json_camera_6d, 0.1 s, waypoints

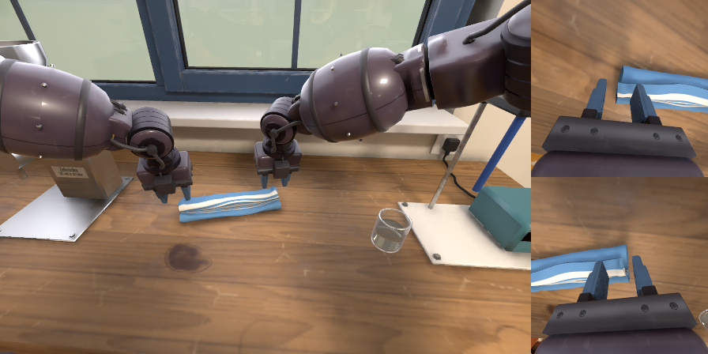R 20 4 590, -7 64 76, 98 -9 17, 39. L -205 35 549, -4 64 77, 98 -12 15, 39. Head 4 34. Camera 1281, 0 -83 -56
{"right": {"position": [0.020, 0.004, 0.590], "rotation": [-0.183, -0.761, 0.622, 0.980, -0.094, 0.174], "gripper": 0.039}, "left": {"position": [-0.205, 0.035, 0.549], "rotation": [-0.189, -0.762, 0.620, 0.981, -0.122, 0.149], "gripper": 0.039}, "head": [0.074, 0.600]}

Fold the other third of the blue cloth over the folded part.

{"right": {"position": [0.020, 0.003, 0.592], "rotation": [-0.191, -0.744, 0.641, 0.980, -0.104, 0.172], "gripper": 0.039}, "left": {"position": [-0.205, 0.034, 0.550], "rotation": [-0.189, -0.752, 0.632, 0.981, -0.116, 0.155], "gripper": 0.039}, "head": [0.078, 0.601]}
